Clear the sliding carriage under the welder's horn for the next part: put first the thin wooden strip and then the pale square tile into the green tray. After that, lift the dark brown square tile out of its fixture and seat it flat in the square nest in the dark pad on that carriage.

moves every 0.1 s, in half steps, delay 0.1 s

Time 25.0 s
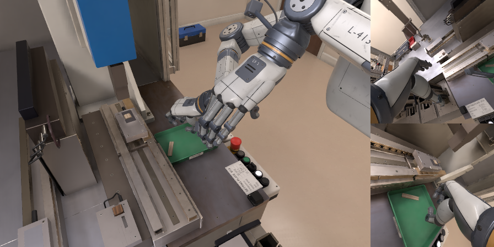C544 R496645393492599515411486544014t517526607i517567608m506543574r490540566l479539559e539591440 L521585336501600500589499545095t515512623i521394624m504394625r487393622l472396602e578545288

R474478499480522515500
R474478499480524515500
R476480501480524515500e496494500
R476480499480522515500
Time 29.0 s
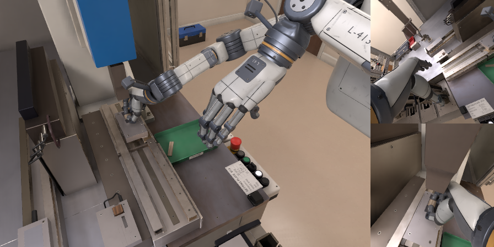C544 R453639398457588480453497588007t518531606i518563608m506543574r490540566l479539559e535592432 L521585336501600500589499545095t515512623i521394624m504394625r487393622l472396602e578545288

Rt500504498i502492497m500500497r500500497l500500497
Rt500505498i501492497m500500497r500500497l501500497
Rt500504499i501494498m500500497r500500497
Rt499502499i500496498m500500497r500500497l501501497
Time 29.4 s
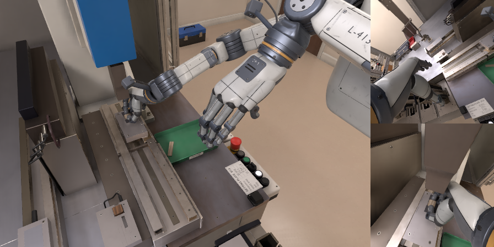C544 R453639399457588480453497588007t518531606i518562608m506543571r490540563l479539557e535592432 L521585336501600500589499545095t515512623i521394624m504394625r487393622l472396602e578545288

Rt500501499m500500497
Rt500502499i501495498m500500497r500500497
R500500500t500501499i501496498m500500497r500501498l500501499e496492502
R500498500m500501498
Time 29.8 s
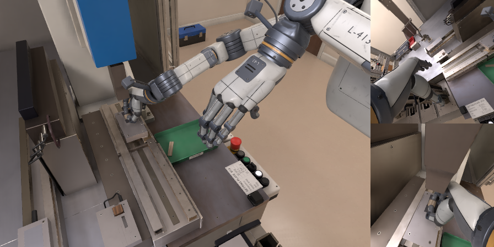C544 R453639399457588480453497588007t518531606i518562608m506544567r490540560l479540554e535592432 L521585336501600500589499545095t515512623i521394624m504394625r487393622l472396602e578545288

R498494500r500502499
R498490500
R500488500
R504490502
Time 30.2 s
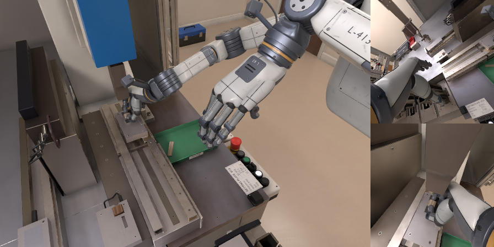C544 R453637399457588480453497588008t518531606i518562608m506544566r490542559l479541553e535590433 L521585336501600500589499545095t515512623i521394624m504394625r487393622l472396602e578545288

R508492501
R514494500
hold
R504498500
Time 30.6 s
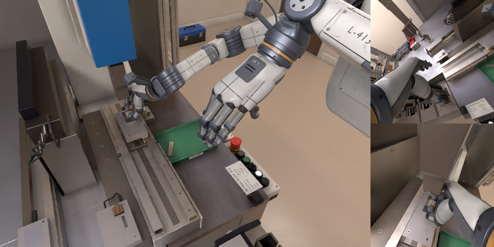C544 R455636399457588480453497588008t518531606i518562608m506544566r490542559l479541553e535590434 L521585336501600500589499545095t515512623i521394624m504394625r487393622l472396602e578545288

R500500500
hold
R506500499500498498500
R537500493503488496500
R571498487505478495500
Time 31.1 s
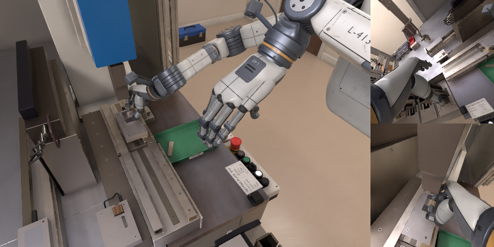C544 R459636398459589479450497586008t518531606i518562608m506544566r490542559l479541553e537590437 L521585336501600500589499545095t515512623i521394624m504394625r487393622l472396602e578545288

R587500484505474495500
R587502484507474493500t499502499i500495498l500500499
R582512482507472493500t500503498i501494497m500500499r499501499l500501499
R578524481507472491500t499504498m500500498r499501498l500501498
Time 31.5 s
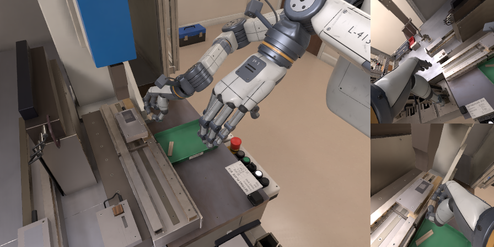C544 R478636394467591476434496575008t518531606i518562608m506544566r490542558l479541553e542588447 L521585336501600500589499545095t515512623i521394624m504394625r487393622l472396602e578545288

R572540481507472491500i501493497
R566552480507472493500i501494497m500501498e514500516
R558554481505474493500t500502498i501496498
R550546484505478493500t500501498m500500501l500500501
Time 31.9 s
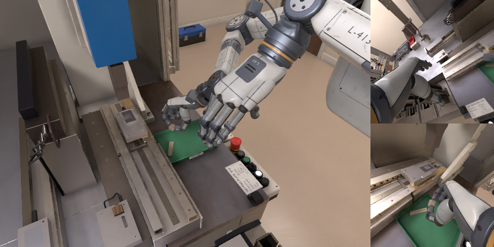C544 R491645391476594475421496561008t518531607i518562608m506545563r490543557l478542551e545588450 L521585336501600500589499545095t515512623i521394624m504394625r487393622l472396602e578545288

R537532490503486496500m500499502r500500501l500499501
R519518494502492498500m500499502r500499501
R508508497r500499501l501499501
hold
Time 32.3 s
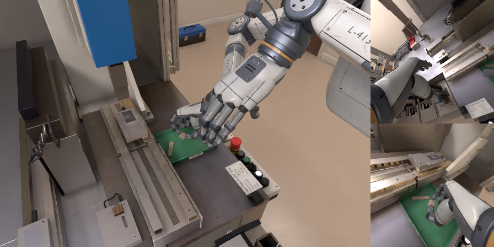C544 R499651389481595475415497553008t518530606i518562608m506544565r490542558l478541552e547590451 L521585336501600500589499545095t515512623i521394624m504394625r487393622l472396602e578545288

hold
R502522502
R502544502
R502544502
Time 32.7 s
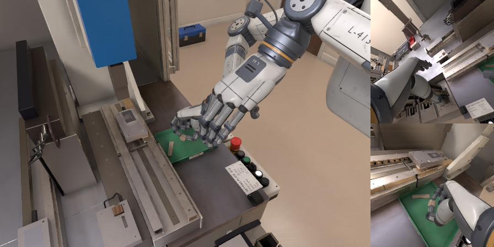C544 R499654389481595475415497553008t518530606i518562608m506544565r490542558l479540553e547590451 L521585336501600500589499545095t515512623i521394624m504394625r487393622l472396602e578545288

R500532502
hold
R500504500
hold
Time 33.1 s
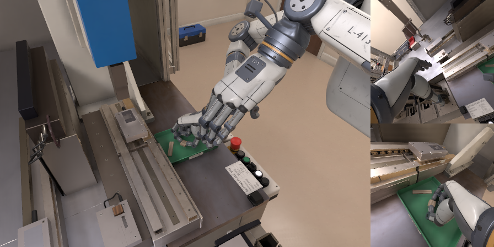C544 R499660389481595475415497553008t518530606i518562608m506544565r490542558l479540553e548594450 L521585336501600500589499545095t515512623i521394624m504394625r487393622l472396602e578545288

hold
Rt500501500i500498499
Rt500500501i500499500
Rt500497500i500502500
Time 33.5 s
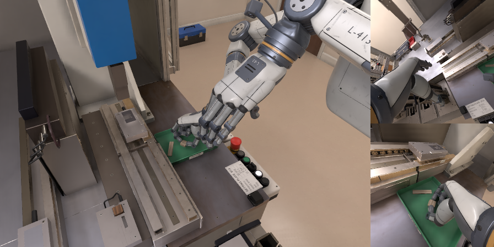C544 R499660389481595475415497553008t518530606i518562608m506544565r490542558l479540553e548594450 L521585336501600500589499545095t515512623i521394624m504394625r487393622l472396602e578545288

Rt500495500i500505500
Ri499506500m500500502r500500502l500500501
Rt499498500m500499505r500500503l500499504
Rm500500506r500500504
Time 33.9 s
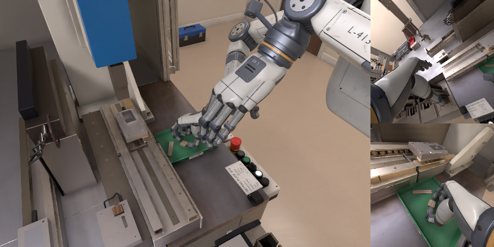C544 R499660389481595475415497553015t518526606i518567608m506544566r490542559l478540554e548594450 L521585336501600500589499545095t515512623i521394624m504394625r487393622l472396602e578545288

Rm500500506r500500503l501499504
hold
R500498500r500500502
R500480498500494500500m500500501r500500502l500500501
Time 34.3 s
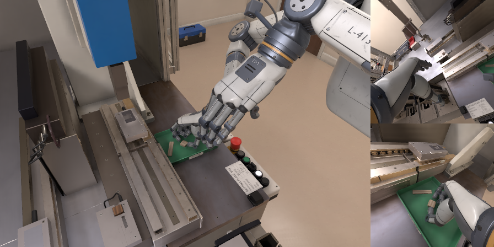C544 R499660389481595475415497553015t517526606i517568608m506544573r490542563l479539558e548594450 L521585336501600500589499545095t515512623i521394624m504394625r487393622l472396602e578545288

R499450494498484500500l500500501
R496428484496476500500r500499501
R495420472496472498500r500499501
R493416463494470499500
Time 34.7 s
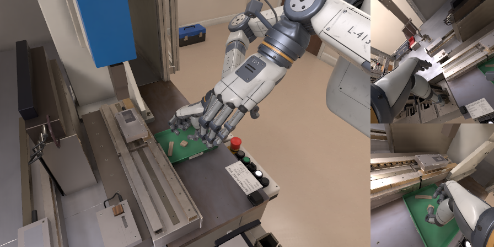C544 R499646385486594470408499539015t517526606i517568608m506544574r490541565l479539559e547586454 L521585336501600500589499545095t515512623i521394624m504394625r487393622l472396602e578545288

R493414457494468499500e487458510
R495414454494468501500e484460504
R495414454494468501500r500500501e486470500
R488420451494468499500
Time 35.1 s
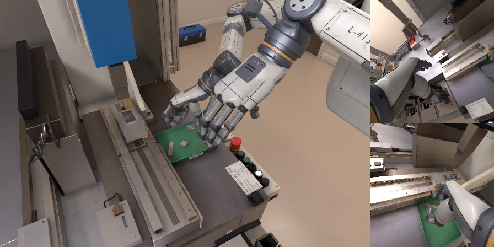C544 R497627375493593463401499516015t517526606i517568608m506544574r490540566l479539559e544578455 L521585336501600500589499545095t515512623i521394624m504394625r487393622l472396602e578545288

R477430444494468499500
R462448436496470500500
R447464430496472500500
R441474427494474499500
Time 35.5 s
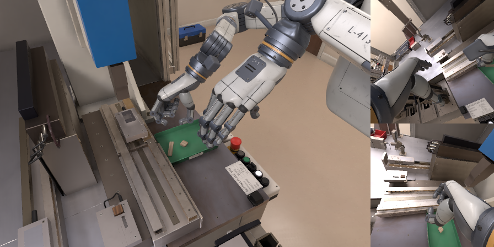C544 R491616364501592460400500496015t517526606i517568608m506544574r490540566l479539559e540578450 L521585336501600500589499545095t515512623i521394624m504394625r487393622l472396602e578545288

R439478425494476501500
R439480425496476500500
R436478423496474500500
R437478425494474501500
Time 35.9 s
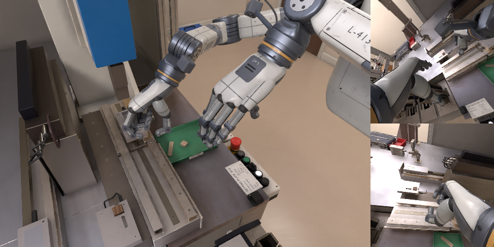C544 R476610345511590458403500474015t517526606i517568608m506544574r490540566l479539559e529580429 L521585336501600500589500545095t515512623i521394624m504394625r487393622l472396602e578545288

R437480425494476501500
R442482432496478502500
R453486443496482502500
R460488450496484500500
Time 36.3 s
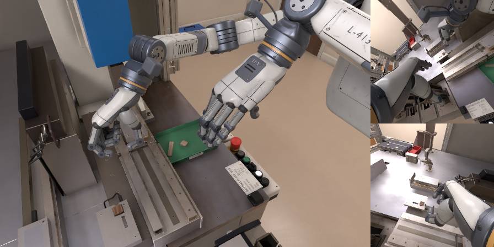C544 R464605330518588457409498458015t517526606i517568608m506544574r490541566l479539559e524576409 L521585336501600500589499545095t515512623i521394624m504394625r487393622l472396602e578545288

R467492460498488500500
R481496478500494502500
R493502495500498502500
R498502502
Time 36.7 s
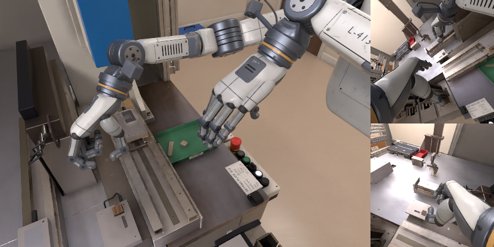C544 R460604324521588458412498453015t517526606i517568608m506544574r490540566l479539559e524571398 L521585336501600500589499545095t515512623i521394624m504394625r487393622l472396602e578545288

hold
L500502500
R500510500e498506504 L500510500e500508500
R500524502e498520504 L500524500e500524500
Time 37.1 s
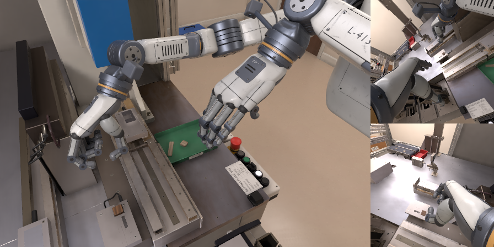C544 R460605325520588458412497453015t517526606i517568608m506544574r490540566l479539559e524571398 L521586336501600500589499545095t515512623i521394624m504394625r487393622l472396602e578545288

R500538502e500536502 L500536500e500536500
R500550500e500544500 L500548500e500544498
R500552498e500546500 L500552500e500548498
R500548500e500546500 L500548498e500546500
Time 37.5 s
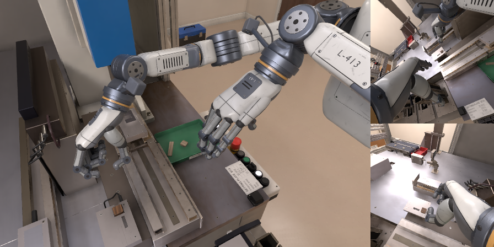C544 R460614325520588458412498453015t517526606i517568608m506544574r490540566l479539559e524578398 L521594336501600500589499545095t515512623i521394624m504394625r487393622l472396602e578552288

R500544500e500544500 L500544500e500544500
R500542500e500542500 L500542500e500542500
R500542500e500542500 L500542500e500542500
R500540500e500542500 L500540500e500540500
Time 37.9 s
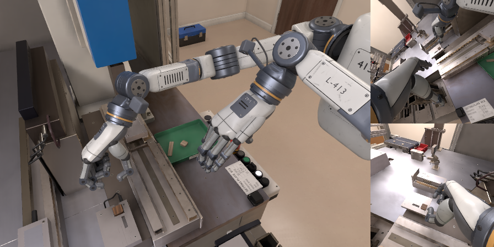C544 R460623325520588457412497453015t517526606i517568608m506544574r490540566l479539559e524588398 L521604336501600500589499545095t515512623i521394624m504394625r487393622l472396602e578562288

R500540500e500542500 L500540500e500542500
R500540500e500542500 L500540500e500542500
R500534500e500538500 L500534500e500538502
R500522500e500528500 L500522500e500526502
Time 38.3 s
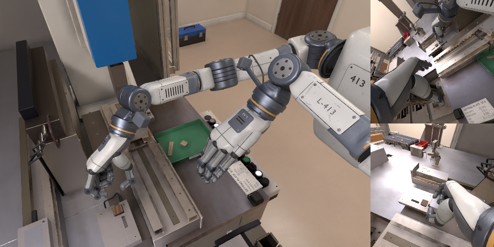C544 R460632325520588457412498453015t517526606i517568608m506544574r490540566l479539559e524597398 L521613336501600500589499545095t515512623i521394624m504394625r487393622l472396602e578571288

hold
hold
hold
hold
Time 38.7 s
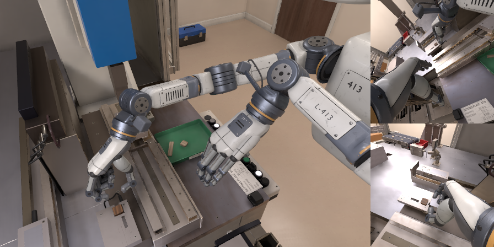C544 R460634325520588457412497453015t517526606i517568608m506544574r490540566l479539559e524600398 L521614336501600500589499545095t515512623i521394624m504394625r487393622l472396602e578574288

hold
hold
R498502500500502500500
hold
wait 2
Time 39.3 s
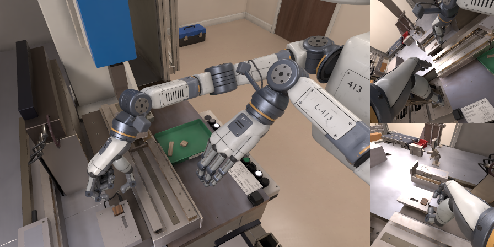C544 R459634325520588457411497454015t517526606i517568608m506544574r490540566l479539559e524600398 L521614336501600500589499545095t515512623i521394624m504394625r487393622l472396602e578574288

R504508481500502500500
R506516465500504500500
R506516467
R506510481
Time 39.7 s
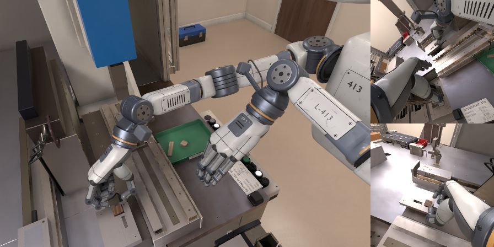C544 R460636320519588457411498455015t517526606i517568608m506544574r490540566l479539559e525601395 L521615336501600500589499545095t515512623i521394624m504394625r487393622l472396602e578574288

R503508492
R502510496
R502510498
R500508500
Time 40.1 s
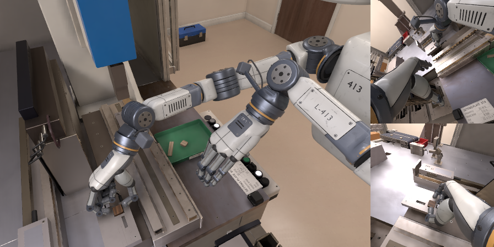C544 R461638318519588457411497455015t517526606i517568608m506544574r490540566l479539559e525602393 L521615336501600500589499545095t515512623i521394624m504394625r487393622l472396602e578574288

hold
R500502500
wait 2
Rt500505500i500495500
hold
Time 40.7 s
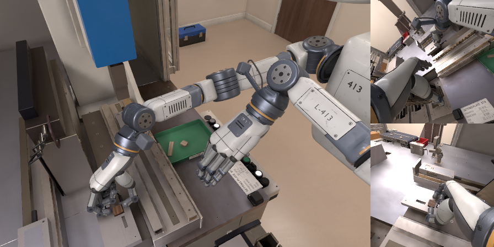C544 R461639318519588457411497455015t517526606i517568608m506544574r490540566l479539559e525602393 L521615336501600500589499545095t515512623i521394624m504394625r487393622l472396602e578574288

Ri501495500
Ri501494500
hold
Rt500498500i500499499
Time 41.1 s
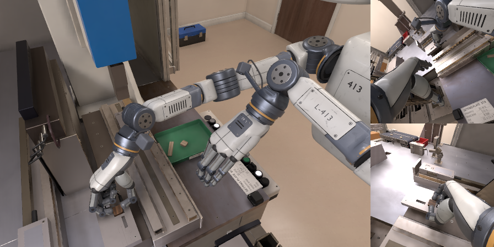C544 R461639318519588457411497455008t517530607i518562609m506544574r490540566l479539559e525602393 L521614336501600500589499545095t515512623i521394624m504394625r487393622l472396602e578574288

Rt500502498i500497497m500500499r500500498l500500499
Rt501505497i501495496m500500497r500500497l501500497
Rt501506497r500500497
Rt500504498i501495498m500500497r500500497l501501497
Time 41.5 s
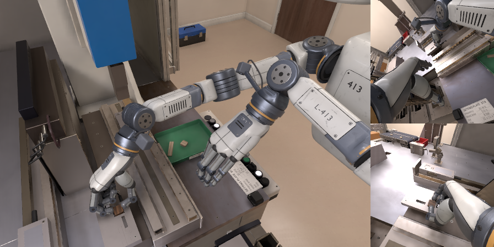C544 R461639318519588457411497455008t517530606i518562608m506544573r490540565l479539558e525602393 L521615336501600500589499545095t515512623i521394624m504394625r487393622l472396602e578574288

Rt499501499i500497499m500500497r500500497
Rt499500499m500500497r500500497l500500498
Rm500500497r500500497l500500498
Rm500500497r500501498l500501498
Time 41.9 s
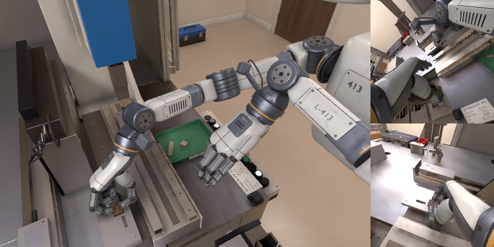C544 R461639318519588457411497455008t518530606i518562608m506544568r490540560l479540554e525602393 L521615336501600500589499545095t515512623i521394624m504394625r487393622l472396602e578574288

hold
hold
R500496500
R500492500
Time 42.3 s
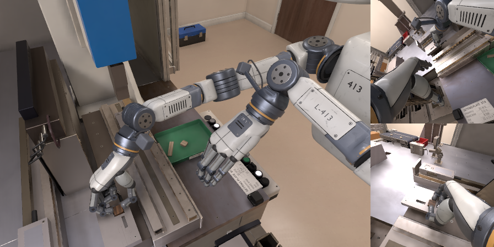C544 R461639318519588457411497455008t517530606i518562608m506544566r490541559l479541553e525602393 L521615336501600500589499545095t515512623i521394624m504394625r487393622l472396602e578574288

R500488500t500503499i501496499r500501500
R500484500
R500480504
R503478508
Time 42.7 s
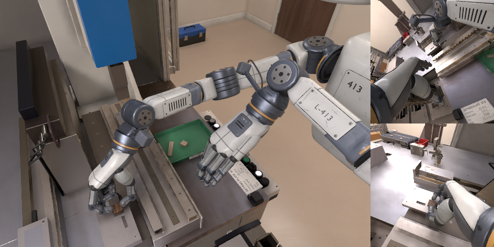C544 R461636318519588457411497455007t518530607i518562608m506544566r490542559l479541553e525600394 L521615336501600500589499545095t515512623i521394624m504394625r487393622l472396602e578574288

R503486508
hold
hold
hold
R507498523500512500500
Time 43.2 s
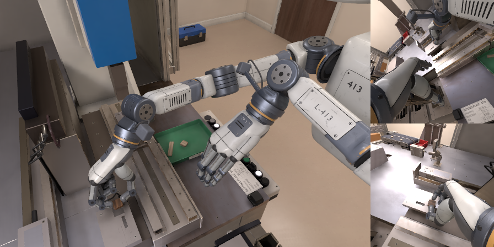C544 R461634319519588457411497455007t518530607i518562608m506544566r490542559l479541553e525600395 L521615336501600500589499545095t515512623i521394624m504394625r487393622l472396602e578574288

R516494546500524500500
R524494562500530500500
R528494565500532500500t500503498i501495498r500500499
R528494569500534500500t500504498i501494497m500501499r500501498l500501499
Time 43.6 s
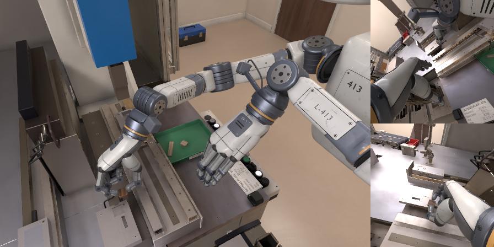C544 R465633329511588454404497471007t518530607i518562608m506544566r490542559l479541553e525606414 L521614336501600500589499545095t515512623i521394624m504394625r487393622l472396602e578574288

R527494571500536500500i501493497m500501498e511502575
R520494568500536498500t500505497r499501498l500501499
R516496567500534498500t500506497i501492496m500500498l500500499
R510498563500534498500
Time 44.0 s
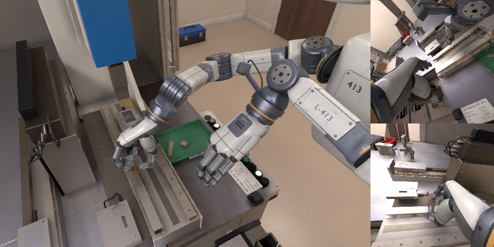C544 R470631344498588452400497498008t518531607i518562609m506545564r490543557l478542552e527606428 L521615336501600500589499545095t515512623i521394624m504394625r487393622l472396602e578574288

R505502560502536498500r500500499
R501502556502536500500
R498502555500536500500
R497504555500536500500t500505497i501493497
